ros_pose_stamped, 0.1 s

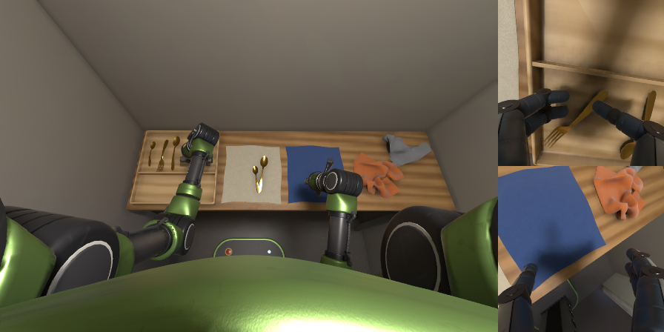R 350 -290 140, 16 -42 -89, -40 -85 33, 126, tips 0 -75 146, 12 74 147, -12 74 147. L 495 223 42, 0 0 -100, -6 100 0, 29, tips 0 23 129, 12 -23 130, -12 -23 130. Base. Head 0 66. Camera 92 0 916, 41 0 -91, 0 -100 0
right_pose: {position: {x: 0.3502, y: -0.2903, z: 0.1404}, orientation: {x: 0.955, y: -0.186, z: 0.121, w: 0.197}}
right_gripper: {position: 0.1261}
right_thumb: {thumb_x: 0.0000, thumb_y: -0.0749, thumb_z: 0.1456}
right_index: {index_x: 0.0115, index_y: 0.0737, index_z: 0.1467}
right_middle: {middle_x: -0.0115, middle_y: 0.0737, middle_z: 0.1467}
left_pose: {position: {x: 0.4950, y: 0.2234, z: 0.0416}, orientation: {x: -0.030, y: 1.000, z: -0.001, w: 0.001}}
left_gripper: {position: 0.0288}
left_thumb: {thumb_x: 0.0000, thumb_y: 0.0232, thumb_z: 0.1292}
left_index: {index_x: 0.0115, index_y: -0.0226, index_z: 0.1303}
left_middle: {middle_x: -0.0115, middle_y: -0.0226, middle_z: 0.1302}
base: {forward: 0.0000, left: 0.0000, turn_left: 0.000}
head: {pan: 0.001, tilt: 1.150}

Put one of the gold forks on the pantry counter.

right_pose: {position: {x: 0.3501, y: -0.2903, z: 0.1404}, orientation: {x: 0.955, y: -0.186, z: 0.121, w: 0.197}}
right_index: {index_x: 0.0115, index_y: 0.0736, index_z: 0.1468}
right_middle: {middle_x: -0.0115, middle_y: 0.0736, middle_z: 0.1468}
left_pose: {position: {x: 0.4975, y: 0.2273, z: 0.0400}, orientation: {x: 0.001, y: 1.000, z: -0.001, w: 0.001}}
left_gripper: {position: 0.0300}
left_thumb: {thumb_x: 0.0000, thumb_y: 0.0240, thumb_z: 0.1296}
left_index: {index_x: 0.0115, index_y: -0.0231, index_z: 0.1305}
left_middle: {middle_x: -0.0115, middle_y: -0.0230, middle_z: 0.1304}
head: {pan: 0.002, tilt: 1.149}
